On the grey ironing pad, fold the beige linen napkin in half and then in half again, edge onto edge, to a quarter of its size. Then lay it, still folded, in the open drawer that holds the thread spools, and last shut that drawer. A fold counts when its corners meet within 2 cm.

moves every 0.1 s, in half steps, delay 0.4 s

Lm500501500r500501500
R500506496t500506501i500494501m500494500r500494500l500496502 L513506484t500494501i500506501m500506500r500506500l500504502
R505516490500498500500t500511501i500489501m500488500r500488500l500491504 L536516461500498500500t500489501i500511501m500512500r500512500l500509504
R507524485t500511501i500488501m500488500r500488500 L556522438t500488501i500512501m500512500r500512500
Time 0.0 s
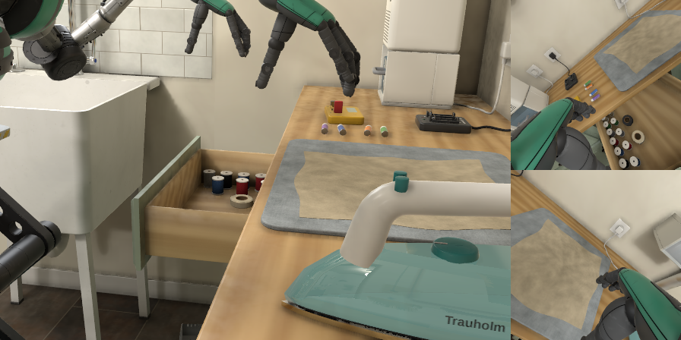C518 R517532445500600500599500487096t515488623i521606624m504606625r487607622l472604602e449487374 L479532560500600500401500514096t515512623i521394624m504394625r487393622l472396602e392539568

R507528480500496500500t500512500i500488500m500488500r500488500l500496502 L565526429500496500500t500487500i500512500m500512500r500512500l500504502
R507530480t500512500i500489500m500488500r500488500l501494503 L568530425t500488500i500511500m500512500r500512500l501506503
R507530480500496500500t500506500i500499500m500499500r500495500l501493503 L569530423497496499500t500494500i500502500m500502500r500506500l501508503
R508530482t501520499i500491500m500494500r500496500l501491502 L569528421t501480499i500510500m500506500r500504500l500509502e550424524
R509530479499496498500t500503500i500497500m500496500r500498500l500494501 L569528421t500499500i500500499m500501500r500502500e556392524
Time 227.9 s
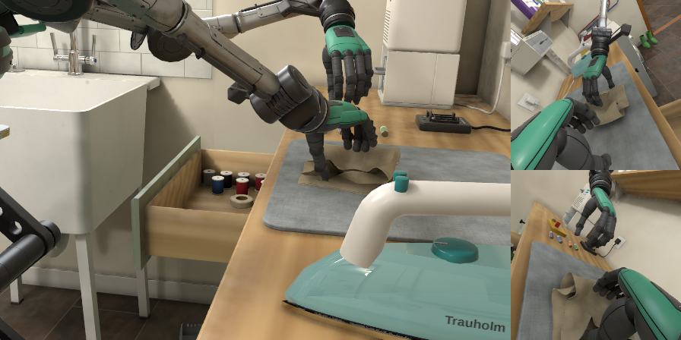C518 R535566472528589535558455568062t515508624i521585625m504585625r487586622l472588609e453495389 L539546513504599487489513599049t515485625i521421626m504421625r487422622l473419609e458522536

R501502502t501500500
hold
R500500500
R497500497t501500499
R493500494
R489500489
R486500486
R482502487t499500500
R479502491
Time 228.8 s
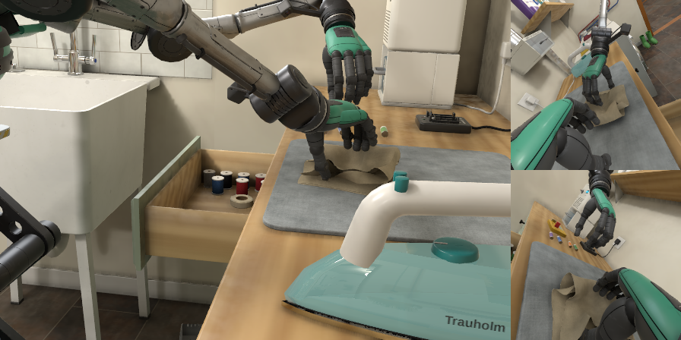C518 R535565472528589535558455568062t515508625i521585625m504585625r487586622l472588609e453495388 L539547514504599487489513599049t515485625i521421626m504421625r487422622l473419609e458522536

R479502495
R478502498
R477502500t500498501
R479502501
R482502504
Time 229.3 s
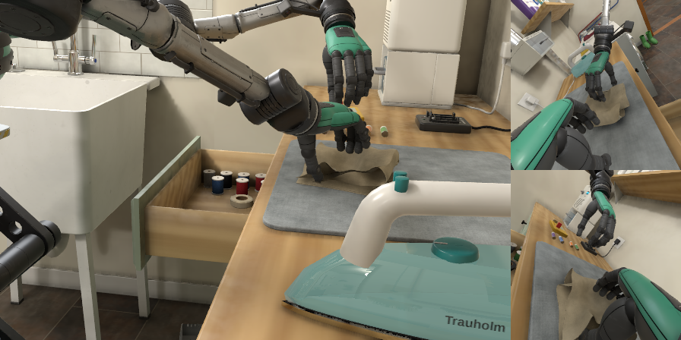C518 R531566469529589536558454568061t515509624i521585625m504585625r487586622l472588609e452500379 L539546513504599487489513599049t515485625i521421626m504421625r487422622l473419609e458522536

R487504505
Rt502496500
R496502501
Rt503495499
Rt503495499
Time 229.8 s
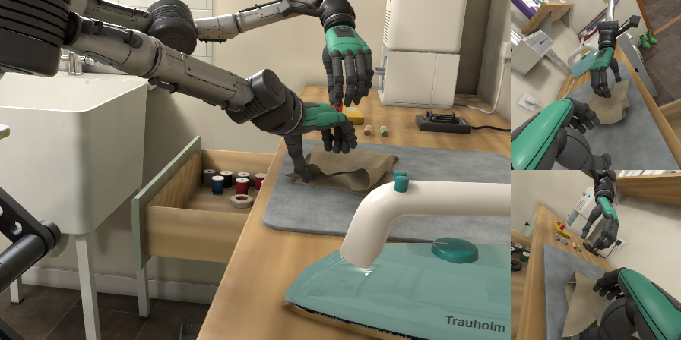C518 R526566469529589536557454568060t514510625i521585625m504585625r487586622l472588609e449508373 L539546513504599487489513599049t515485625i521421626m504421625r487422622l473419609e458522536

Rt502495499
hold
Rt502496500
hold
L504500494501496502500
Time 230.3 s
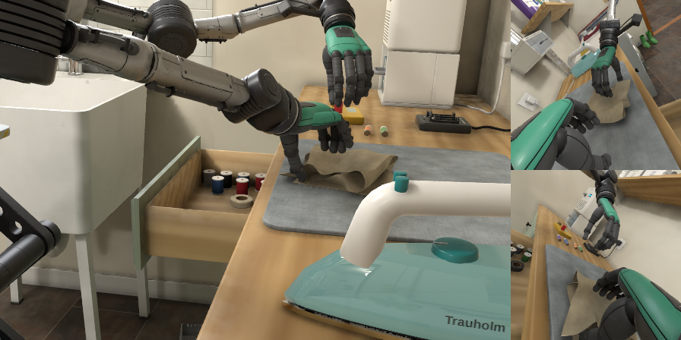C518 R525566470529589536557454568061t515509624i521585625m504585625r487586622l472588609e449509372 L539547513504599487489513599049t515485625i521421626m504421625r487422622l473419609e458522536

Rt501496501 L511502479508484504500
L518504463513472506500
L521506458515468505500
L522506457515468505500
L523506459515468505500
Rt501496500 L522506457513468506500
L522506457513468506500
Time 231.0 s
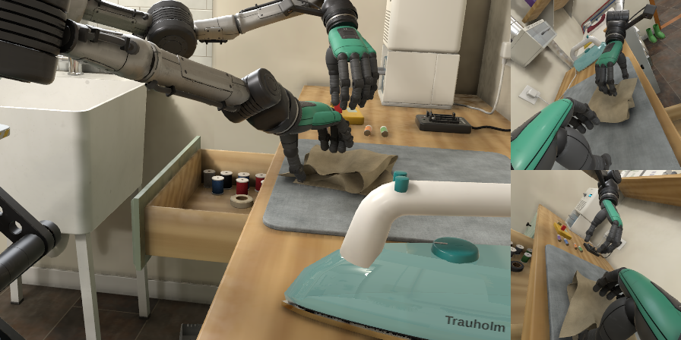C518 R525566470529589536557454568062t515508624i521585625m504585625r487586622l472588609e449509372 L540547511503600491481509598049t515485625i521421626m504421625r487422622l473419609e459523535

L523506459515468507500
L523506459515468507500
L521508458515470507500
Rt500496499 L515514456516472509500
L510518453515472511500
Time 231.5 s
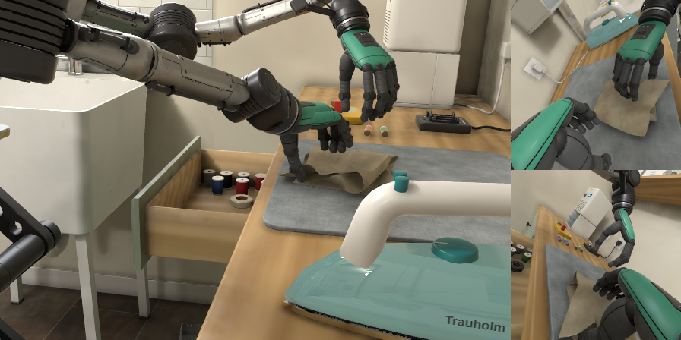C518 R525565470528589536557454568062t515508625i521585625m504585625r487586622l472588609e449509372 L547549500497600505451494587049t515485625i521421626m504421625r487422622l473419609e461524530

L505522451516472513500
L501526457514474514500
Rt500497500 L501534468511482511500
L499540481507490506500
L500538489
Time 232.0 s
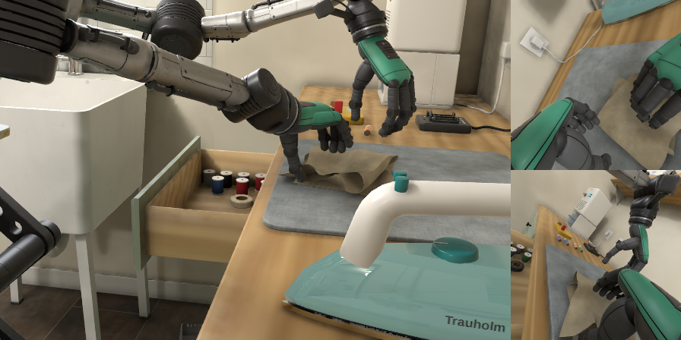C518 R525566470528589536557454568062t515508624i521585625m504585625r487586622l472588609e449509372 L551552490486598516432479571049t515485625i521421626m504421625r487422622l473419609e465520519

L500528496
L499514498500500500500
hold
hold
Rt500497501
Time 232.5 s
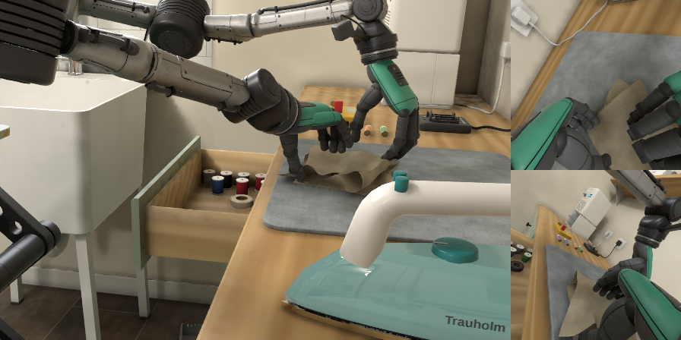C518 R525566470528589536557454568062t515508624i521585625m504585625r487586622l472588609e449509372 L551561482474594521424467556049t515485625i521421626m504421625r487422622l473419609e467518509

L500502500
L500504500
Rt500497500 L500506500
L500506500r500499500
L500508500
hold
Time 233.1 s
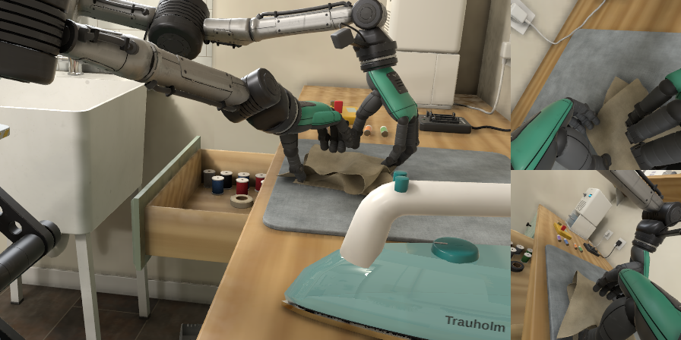C518 R525565470528589536557454568062t515508625i521585625m504585625r487586622l472588609e449509372 L551563482474594521424467555049t515485625i521421626m504421625r487422622l473419609e467518508

hold
Rt500496499 L500506500r501499500
hold
Lm500497501
Li500500499
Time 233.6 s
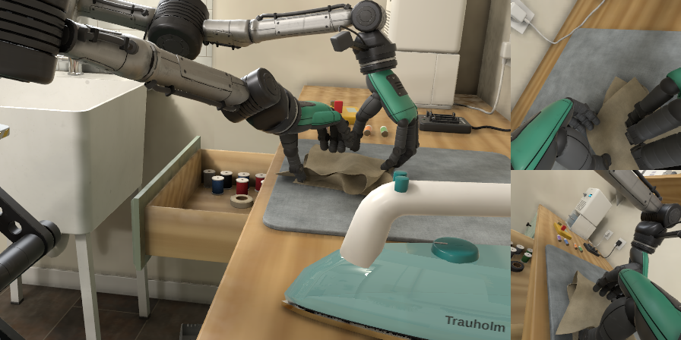C518 R524565470528589536557454568062t515508625i521585625m504585625r487586622l472588609e449509372 L551563482474594521424467556048t515485625i521422626m504423625r487422622l473419609e466519508

Rt500497500 Lm500496501
hold
Lm500495501r500499500
hold
Lm500494502
Li500500501r499499500
R500504500
R497502497t501497500
R492502495 Lm500494502r500501500
R489502493
R488502492
R488502490
